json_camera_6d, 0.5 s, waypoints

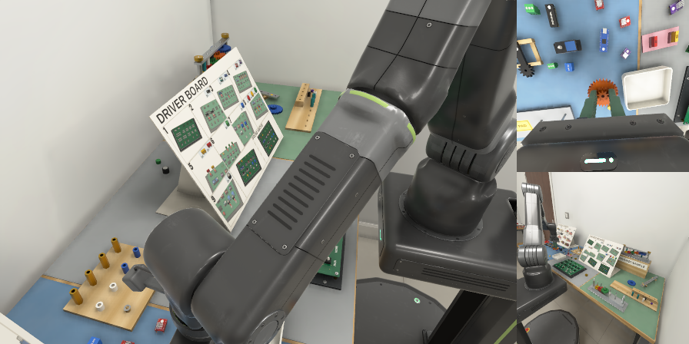R -62 257 460, -1 79 62, 29 -59 75, 22. Camera 1372, 1 -79 -62
{"arm": {"position": [-0.062, 0.257, 0.460], "rotation": [-0.956, -0.189, 0.225, 0.294, -0.590, 0.752], "gripper": 0.022}}

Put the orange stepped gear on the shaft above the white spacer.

{"arm": {"position": [-0.024, 0.159, 0.495], "rotation": [-0.915, -0.257, 0.311, 0.403, -0.563, 0.722], "gripper": 0.000}}
